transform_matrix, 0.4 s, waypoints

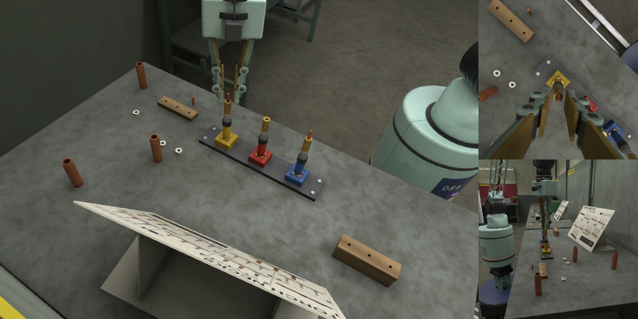R -78 -661 188, 0 0 -100, 18 98 0, 24. Base. Camera 545 -819 699, -62 20 -76, 23 97 6
matrix: -0.983 0.184 0.000 -0.078 0.184 0.983 0.000 -0.661 0.000 0.000 -1.000 0.188; gripper: 0.024
base: 0.000 0.000 0.000

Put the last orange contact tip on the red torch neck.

matrix: -0.982 0.186 0.006 -0.090 0.186 0.983 -0.002 -0.666 -0.007 -0.001 -1.000 0.221
